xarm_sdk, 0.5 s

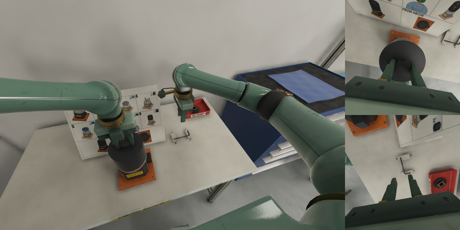R 510 -196 179, 0 0 -100, 100 -3 0, 30. L 421 57 215, 0 0 -100, -2 -100 0, 39. Base. Camera 120 -25 629, 66 -21 -72, -31 -95 0
right.set_servo_cartesian([510.5, -195.6, 179.1, -179.8, 0.2, 88.2])
right.set_gripper_position(235)
left.set_servo_cartesian([421.3, 56.8, 215.1, 179.8, -0.1, -1.0])
left.set_gripper_position(299)
base.move(0.0, 0.0, 0.0)

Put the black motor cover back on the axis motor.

right.set_servo_cartesian([510.4, -195.6, 179.1, -179.8, 0.2, 88.2])
left.set_servo_cartesian([420.7, 57.0, 202.5, 179.8, -0.1, -1.0])
left.set_gripper_position(224)
